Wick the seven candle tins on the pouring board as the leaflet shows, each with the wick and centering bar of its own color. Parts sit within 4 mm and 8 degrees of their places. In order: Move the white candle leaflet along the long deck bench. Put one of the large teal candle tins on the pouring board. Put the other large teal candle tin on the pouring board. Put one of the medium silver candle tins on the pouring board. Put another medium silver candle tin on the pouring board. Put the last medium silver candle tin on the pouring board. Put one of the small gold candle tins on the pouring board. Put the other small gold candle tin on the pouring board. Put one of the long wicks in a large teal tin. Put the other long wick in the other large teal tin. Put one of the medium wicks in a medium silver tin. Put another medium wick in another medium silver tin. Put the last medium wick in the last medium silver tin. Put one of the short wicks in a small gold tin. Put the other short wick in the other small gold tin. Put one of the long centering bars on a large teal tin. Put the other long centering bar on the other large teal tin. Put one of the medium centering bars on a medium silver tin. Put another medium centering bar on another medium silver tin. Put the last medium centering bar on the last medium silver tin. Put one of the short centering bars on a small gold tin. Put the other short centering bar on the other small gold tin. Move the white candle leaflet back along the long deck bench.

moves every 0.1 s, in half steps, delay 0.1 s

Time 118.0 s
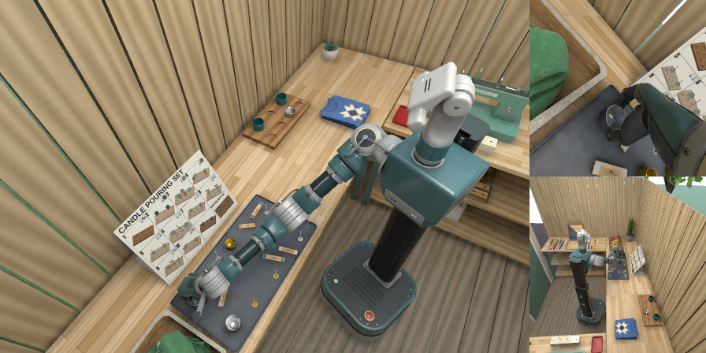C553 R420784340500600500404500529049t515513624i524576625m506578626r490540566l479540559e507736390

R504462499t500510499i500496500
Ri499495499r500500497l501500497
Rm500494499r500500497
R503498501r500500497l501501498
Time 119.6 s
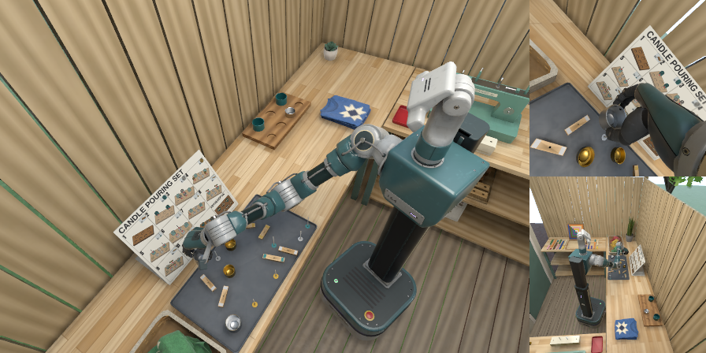C553 R429756369499600500405499531046t515516624i524576626m506576626r490542556l478542551e506744416

R535504615503506501500
R535506615503506501500
R536506613503506501500
R534506613503506503500e543508597
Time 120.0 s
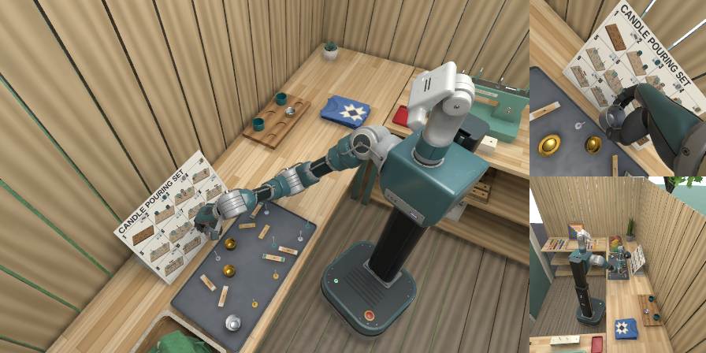C553 R436756392497600501406497534046t515516624i524576626m506576626r490542556l478542551e512749434

R536506613
R535506615501504502500
R536506613501506502500
R536506613503506503500
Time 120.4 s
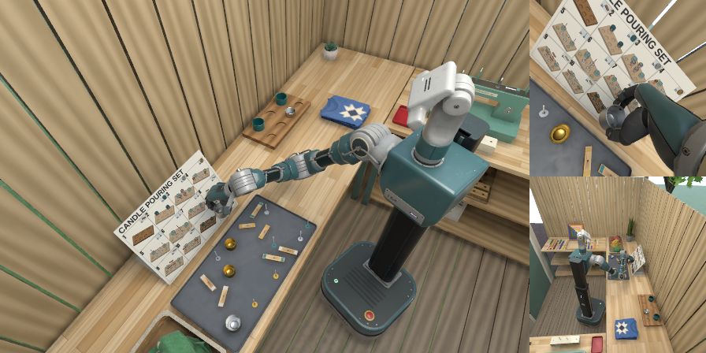C553 R442757415496600502407495536046t515516624i524576626m506576626r490542556l478542551e523751453

R536506613503506503500
R537506615503506503500
R537506615503506501500
R536508613503506501500
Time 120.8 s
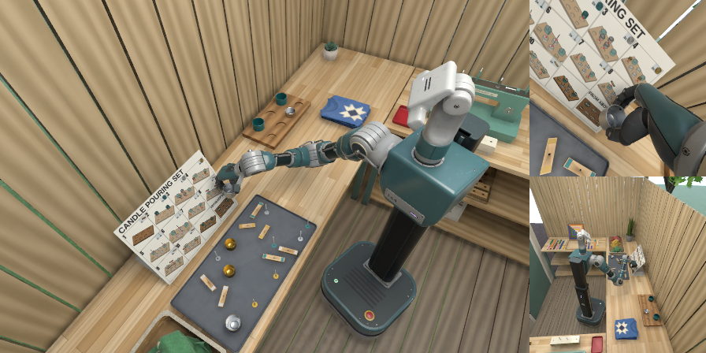C553 R449759438493600504409492540046t515516624i524576626m506576626r490542556l478542551e537752467

R534506613503506503500
R536506613503506503500
R536506613503506503500e571496528
R536506613503506503500e568494525
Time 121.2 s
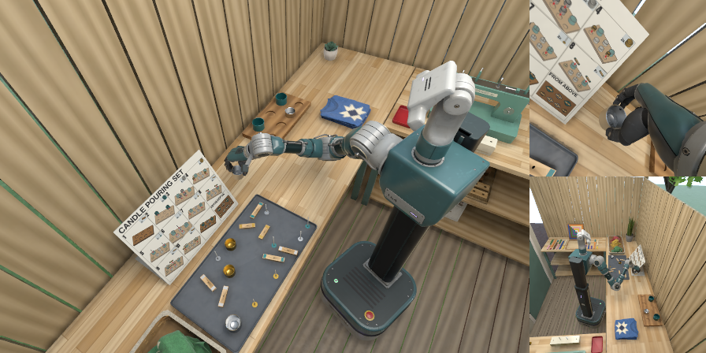C553 R456760461492600505410491543046t515516624i524576626m506576626r490542556l478542551e552752474

R536506613503506503500e562492521
R535508611
R535506611501504504500
R535506611501506504500
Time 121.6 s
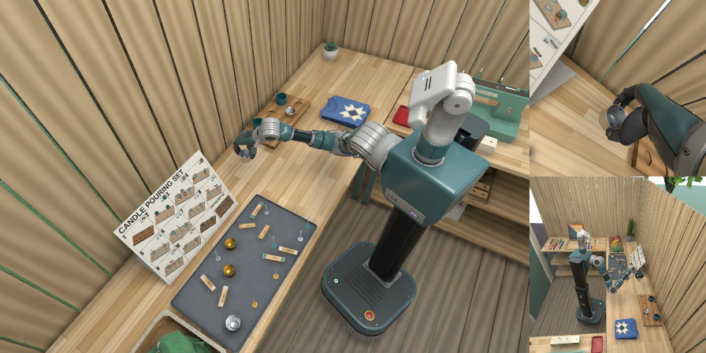C553 R462762484491599507412489546046t515516624i524576626m506576626r490542556l478542551e565751478

R535506611503506503500
R535506611503506503500
R535506611503506503500
R535506611503506503500
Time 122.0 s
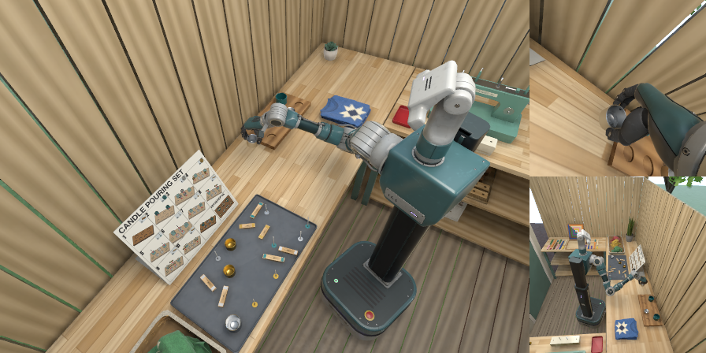C553 R469763507489599508414486549046t515516624i524576626m506576626r490542556l478542551e573749481

R534506609503504503500
R534506609503504503500
R534506609501504504500
R534506609501504502500
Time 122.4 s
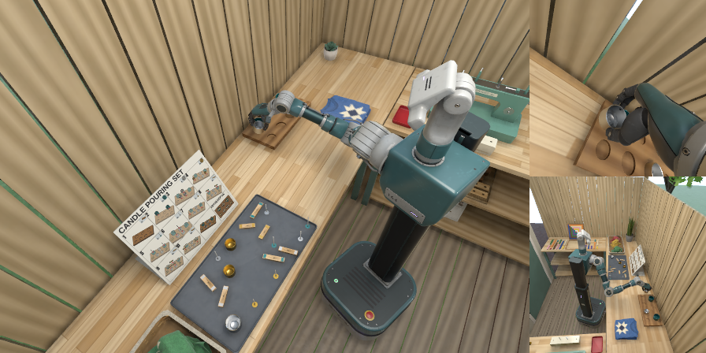C553 R476764530487599510415484551046t515516624i524576626m506576626r490542556l478542551e577745484

R534506609503504501500
R533508610
R533512610
R531522600t501509499r500501500
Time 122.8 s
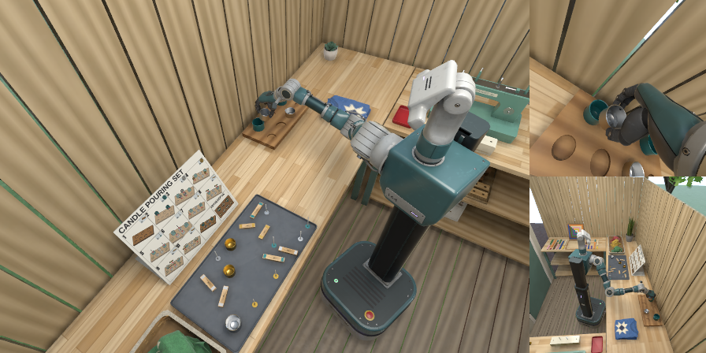C553 R483766553487599510417483553046t515516624i524576626m506576626r490542556l478542551e577739489

R527536586
R519542559
R510540530
R503528507
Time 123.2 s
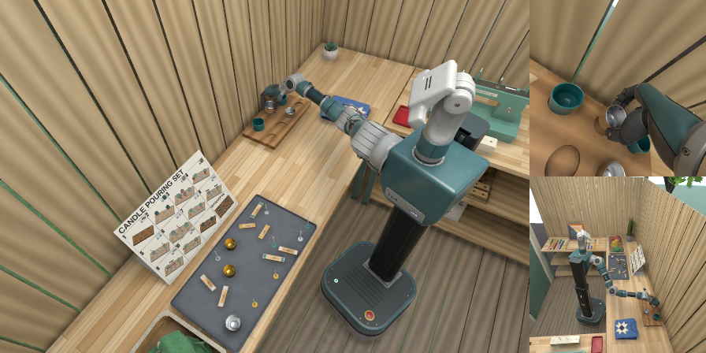C553 R488773571486599510417483553046t515516624i524576626m506576626r490543556l478542550e571734493

hold
R500502496
hold
hold
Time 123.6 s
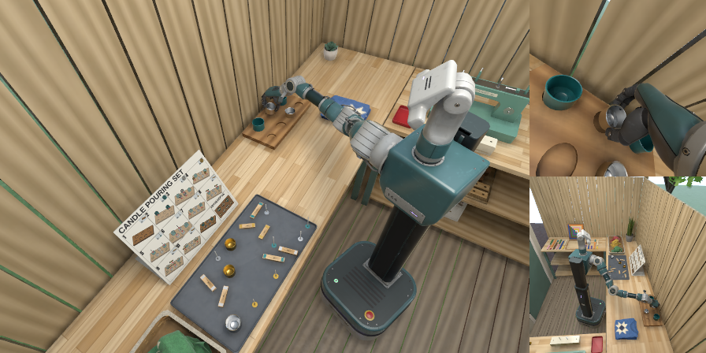C553 R488776573486598511417483553046t516516624i524576626m506576626r490543556l478542550e569735492

hold
hold
R498498494
R497498493
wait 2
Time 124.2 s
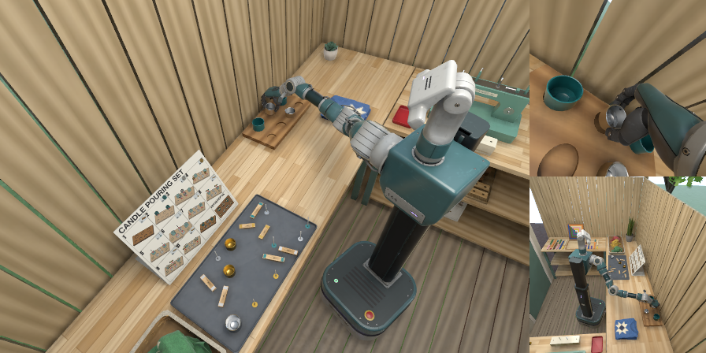C553 R488777572486598511417483553046t516516624i524576626m506576626r490543556l478542550e569735492

hold
R501508497500500504500
R504516499501500508500
R504520499
R500514496
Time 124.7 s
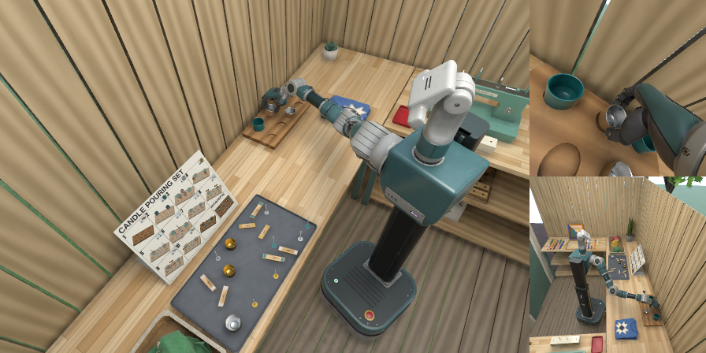C553 R488779573483598511418480553046t516516624i524576626m506576626r490543556l478542550e570736491

R500508496499500498500
R502506495497500497500
R501502497494500490500
R496502500489500483500
